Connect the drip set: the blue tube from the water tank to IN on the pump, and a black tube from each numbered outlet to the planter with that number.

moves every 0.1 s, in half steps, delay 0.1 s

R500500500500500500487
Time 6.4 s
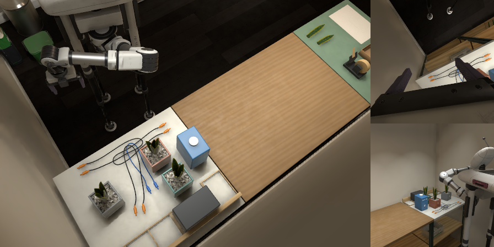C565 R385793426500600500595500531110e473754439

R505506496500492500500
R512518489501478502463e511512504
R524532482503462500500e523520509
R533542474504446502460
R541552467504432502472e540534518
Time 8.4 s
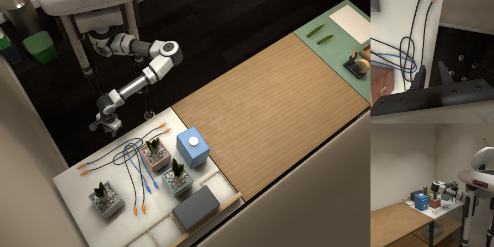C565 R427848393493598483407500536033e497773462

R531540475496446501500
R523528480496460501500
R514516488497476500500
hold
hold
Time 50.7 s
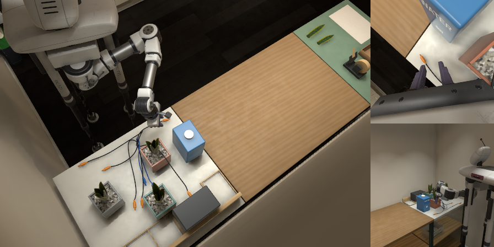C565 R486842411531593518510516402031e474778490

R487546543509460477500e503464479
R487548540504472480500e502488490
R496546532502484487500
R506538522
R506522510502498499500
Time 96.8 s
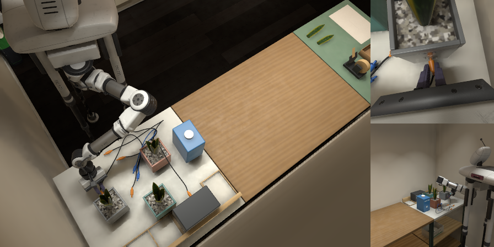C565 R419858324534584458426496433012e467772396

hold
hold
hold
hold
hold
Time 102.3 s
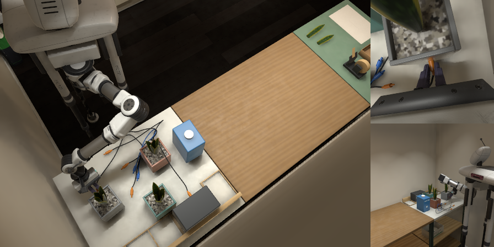C565 R414858326535588469424507435012e462769391

hold
hold
hold
hold
hold
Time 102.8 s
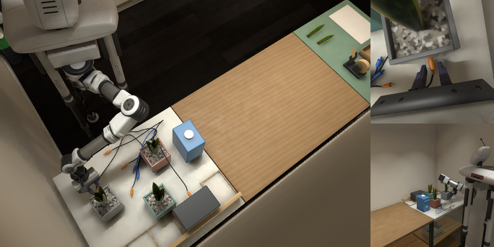C565 R414858326535589470424507435027e462770391

hold
hold
R494482508e508508506
R488462516500500500505e512510511
R491454523501504502500e517500522
R504458531503510503524e526490539
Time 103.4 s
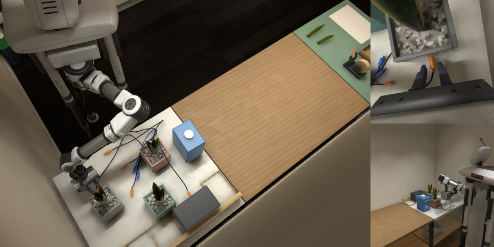C565 R412852329534589469424507436033e464770393

R529464549504522505500e557510578
R551466567505532509521e575514620
R570468580508540512500e580512659
R572468583511542512500e564506667
R547480557507530508500e540522616
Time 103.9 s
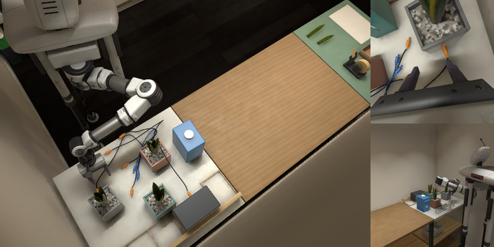C565 R423844343520592467410504456067e480772424

R518492524e521542545
R501502502503502500500e513552499
R508498506503504500503e511546509
R537482542507520505500e515534575
R564466580512538508500
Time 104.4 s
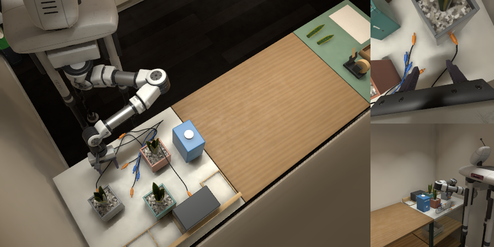C565 R430841351512594468405503470067e485782435

R578462602515546511500
R578468607514548509500
R576474609512546505500
R576480612508544501500
R576488612504542499500e455548637
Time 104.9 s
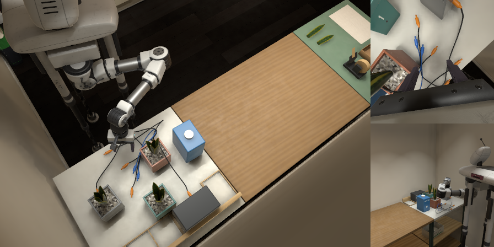C565 R447833375497597476400498506070e482789476

R577496610502540499500
R572504601502536499500
R563506588500530497500
R548506567499524498500
R535504546500516500500
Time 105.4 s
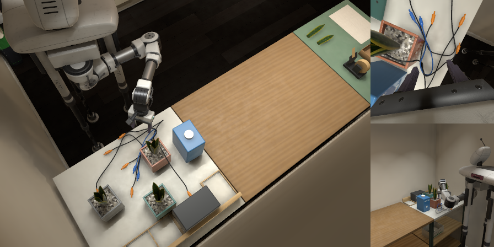C565 R465833402491597477407500538070e468801502

R518504524
R507502508502502499500
hold
hold
R497500497500500500462
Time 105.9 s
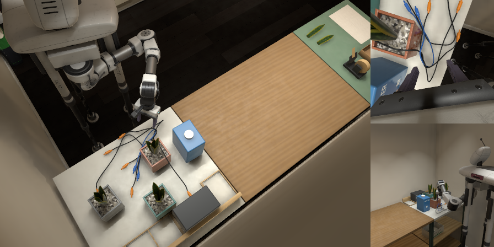C565 R468833405490597478409500541070e467802504

R486500483501498502500
R470502465
R450502443501496502500
R436504426501494504500
R427504413501492504500
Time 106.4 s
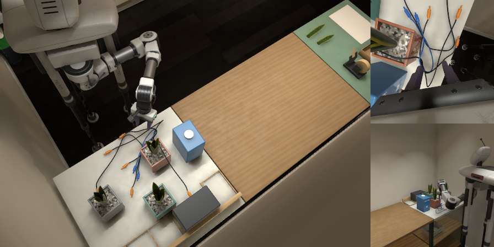C565 R461834396490597479408499539034e474798494

R423508405500492503500
R426512397494488500500
R434520391490484498500
R460528387482478492500
R487538384477472486500e518504396
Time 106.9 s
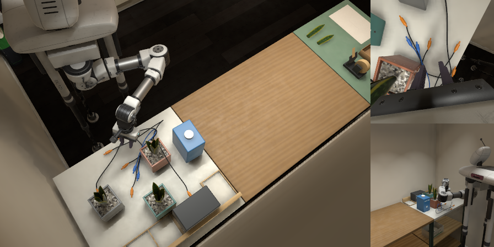C565 R443837371492596475404500529032e485792465

R514542382476468481500
R527544381476466479500
R533546392480470480500
R530548410484478485500
R524546436489486491500
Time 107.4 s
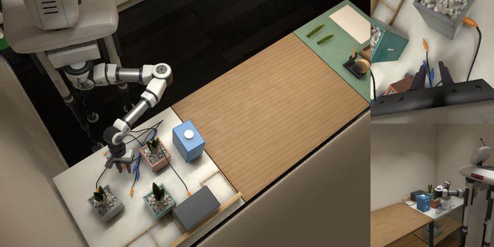C565 R447848343515590459402518502032e487795441

R517538461
R510524484
R506510495499498498500
hold
hold
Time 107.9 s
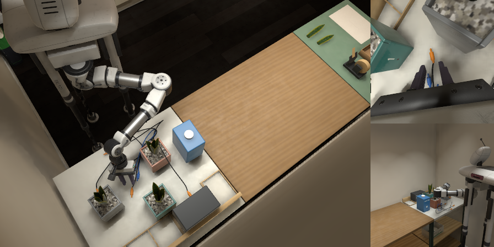C565 R449855336520588457402521497032e486798437

hold
R504514489
R506528476
R508540469
R506540471
R507536475500498500500
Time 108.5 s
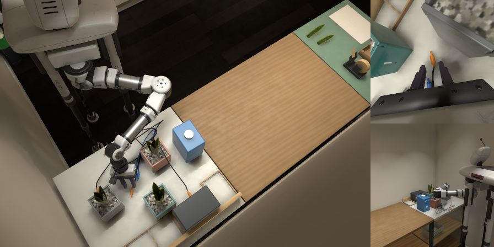C565 R451861331520588457402521497032e486802433

R505528482
R505516490
hold
hold
R500500500500500500468
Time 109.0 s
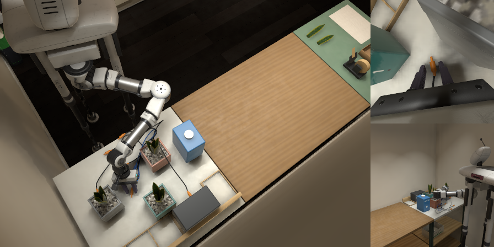C565 R452865328521588457402521496032e485804431

hold
hold
hold
hold
hold
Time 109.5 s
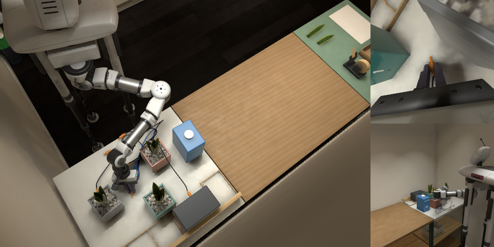C565 R452865328521588457402521496013e485804431

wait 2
R504480510499500498500
R509460519497500497500
R514444528495502497500
R519440531495500494500
R529444533495492488500
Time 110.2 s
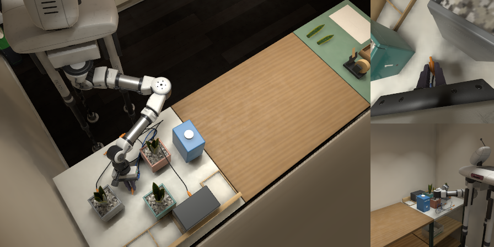C565 R454857332522586455403523496013e486799438

R542452530497484481500
R554472522499476474500
R560494511500470473500
R547524496503474479500
R530544482502484487500
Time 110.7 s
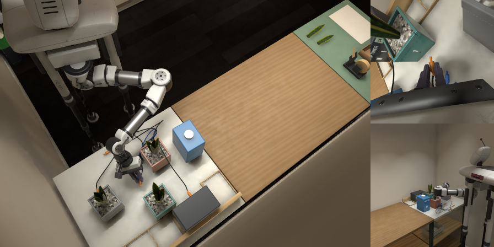C565 R465850338545580459411539479013e486793437

R514554477
R502550475500506500500
R483538475500524506500
R469524477499538508500
R460516484502546509500
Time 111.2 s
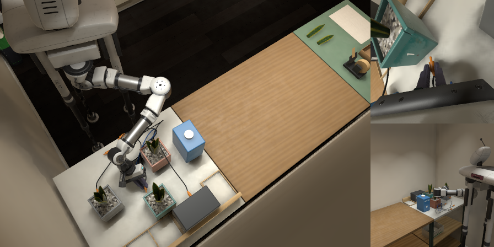C565 R466861332544579458410541484013e486798433

R457512487502550506500
R458510494501548502500
R460508500502544499500
R464508502502536496500
R471506504502528496500
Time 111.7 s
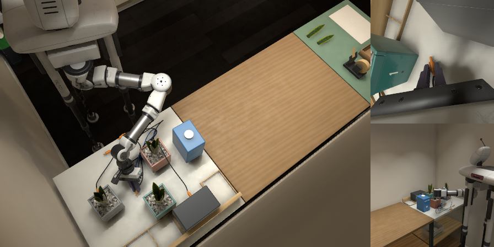C565 R456864330523581446411539522013e487797438

R483504502500518497500
hold
hold
R500500500
hold
R500500500500500500515
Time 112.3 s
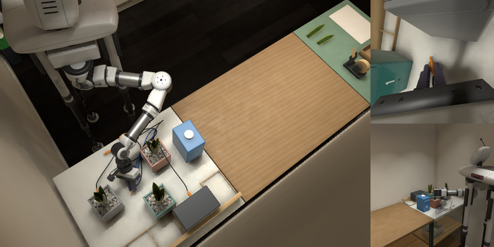C565 R453865330518581444414541531013e487796439

R500500500500500500513
hold
hold
hold
hold
hold
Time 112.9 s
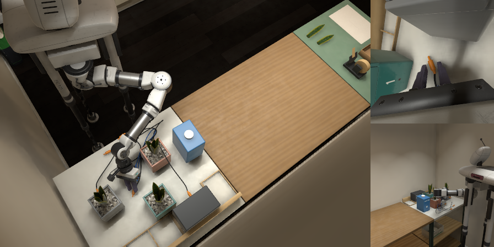C565 R453865330518581444414541531025e487796439

hold
hold
hold
R497480508503498500505
R495458518506498500500
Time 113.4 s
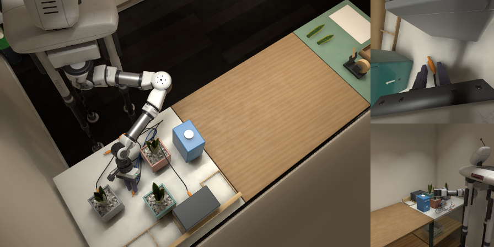C565 R453864330518581444414541531025e487795439

R494438532513496499500
R494436545521496500500
R496448562531496502500
R499464581537496503500
R502486591538496504500
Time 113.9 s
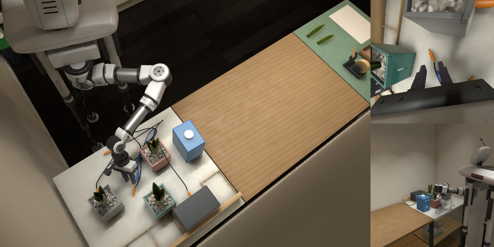C565 R451851341519589459413535534030e485779442

R504500592535498504500
R505510578528500505500
R503510558521500503500
R502508533513500502500
hold
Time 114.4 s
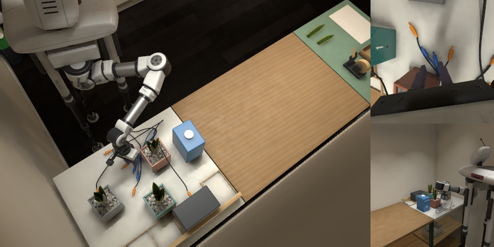C565 R452851361517597482412523541030e484774448

hold
hold
R503522497501504502490
R506544495503506503500
R508558491505508503500
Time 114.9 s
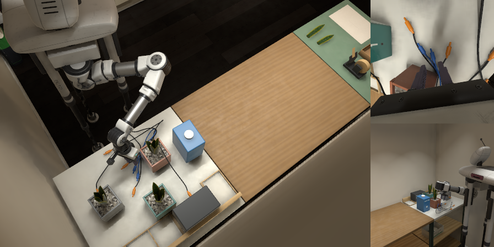C565 R452854360516597483412522542030e485777448

R508556491504508502500
R505548493
R505538496
R503522497
hold
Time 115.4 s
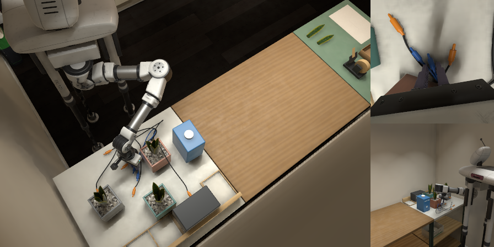C565 R454866359514598485414520546020e486783444

hold
R500500500500500500480
hold
hold
hold
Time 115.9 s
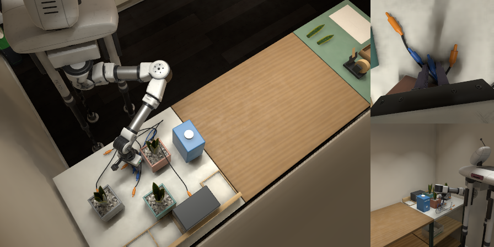C565 R454867359514598485414520546014e486783444

hold
hold
hold
hold
hold
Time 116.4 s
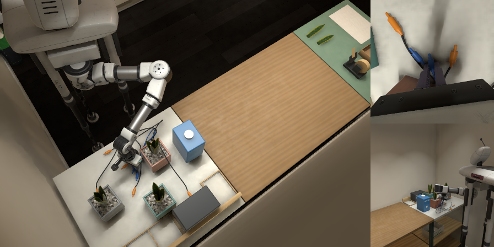C565 R454867359514598485414520546013e486783444

hold
R494480500497498500500
R489460502496496498500
R487444509494494500500
R490440516494490500500
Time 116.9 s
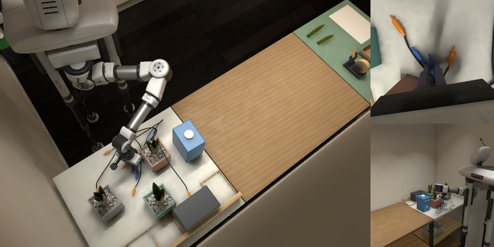C565 R452860359515597483413521544013e485779446

R493438525496486501500
R494440529497484503500
R496440538500482506500
R501440544501480507500
R504440550499474508500
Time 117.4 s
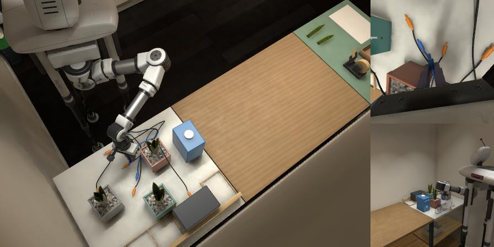C565 R451844368515597483407519530013e483771457

R509440553498468510500
R517438559499460511500
R527438561498452513500
R537442563496444511500
R543446561494440511500
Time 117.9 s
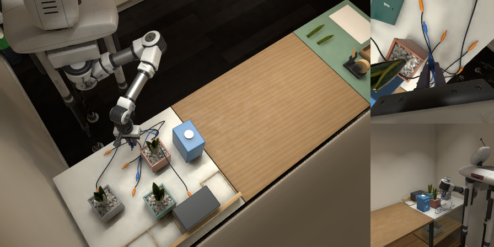C565 R455830381511598484401511499013e476766478

R548452559492436509500e466508577
R554460556494436508500e474524568
R557468554494434505500e472514556
R559474552497434503500
R560478551500434500500
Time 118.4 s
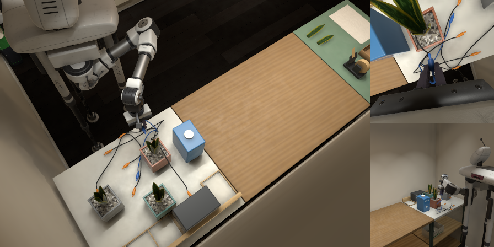C565 R468820395513598485416503445013e467767495

R563484548502434499500e479492524
R565490544502434499500e492508515
R565496544503434500500e494502508
R566502546506434500500e490484504
R568506547507434502500
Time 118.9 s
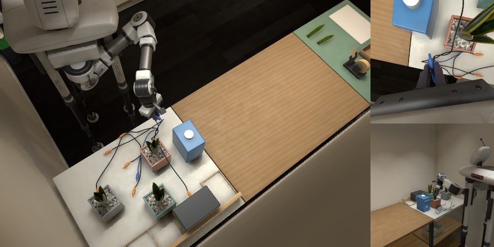C565 R484817407518598496460504408013e463766499

R570510547507434505500
R575516549504434507500e506510500
R576526551502438509500e511524501
R576536551501442513500
R575540549499448514500
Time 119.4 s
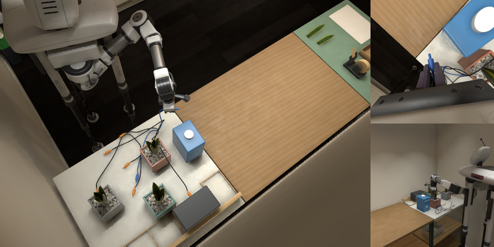C565 R503821419510599508515507401013e465767499

R569540546496454514500
R565540544493462514500
R560540541490466516500
R556540536489472518500
R550538533489476518500
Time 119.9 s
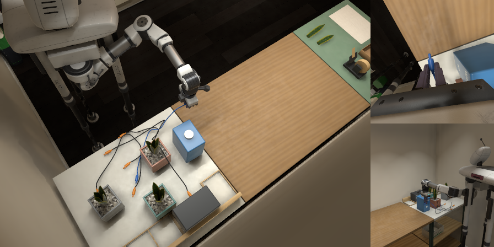C565 R519831430493600504549507413013e467776499

R543534529490482516500
R534526524492488512500
R520514514495494507500
hold
hold
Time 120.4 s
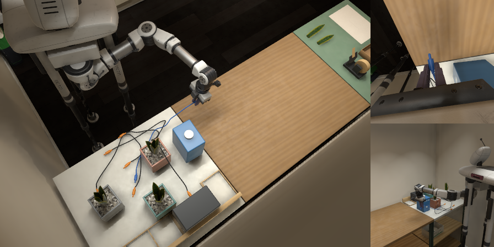C565 R528838436482598496558507419013e470782498

hold
R500500500
hold
hold
hold
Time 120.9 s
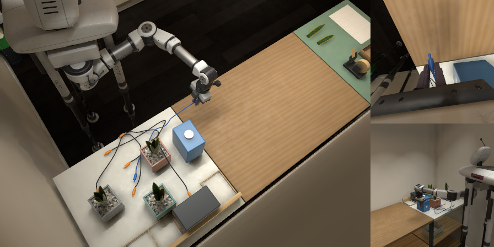C565 R528838436482598496558507419013e470782498

hold
hold
hold
hold
hold
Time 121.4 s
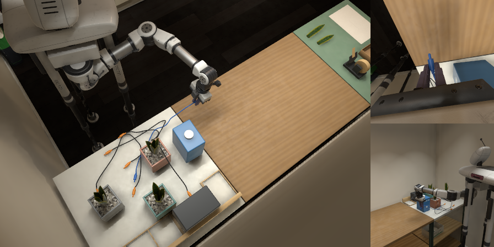C565 R528838436482598496558507419013e470782498

hold
hold
R514508509499500498500
R529514518499500496500
R541522525498500494500
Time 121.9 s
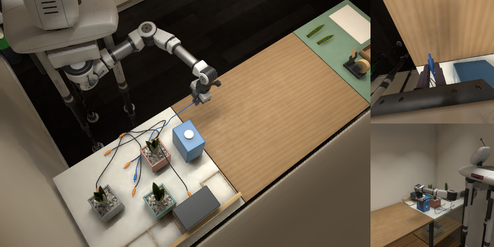C565 R530839438483598495558506419013e470783498

R545522527498500494500
R546524529496500493500
R548522527498500491500
R546522529498500491500
R545520527498500494500
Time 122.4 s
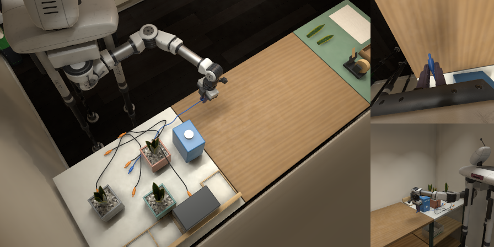C565 R542845445489599493558501419013e471787497

R545522527498500494500
R545522527498500491500
R545524527498500491500
R545522527498500491500
R542520527498500494500
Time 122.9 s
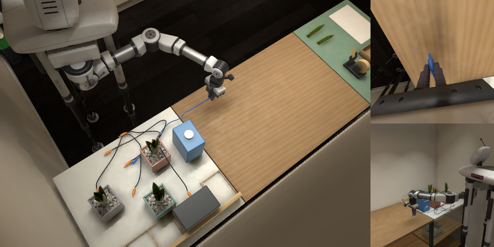C565 R552850451494599491558496419013e474791494

R535516522498500494500
R522510513
hold
hold
hold
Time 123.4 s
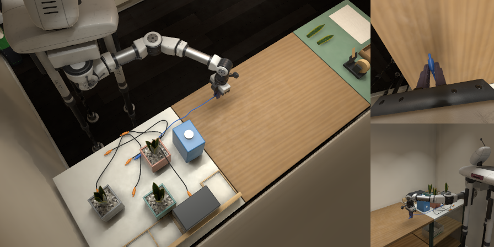C565 R558853455497599489558493419013e475792492

hold
hold
hold
hold
hold
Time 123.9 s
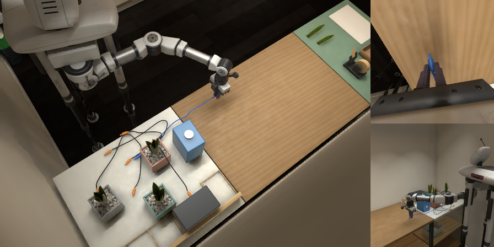C565 R558853455497599489558493419013e475792492

hold
hold
hold
hold
hold
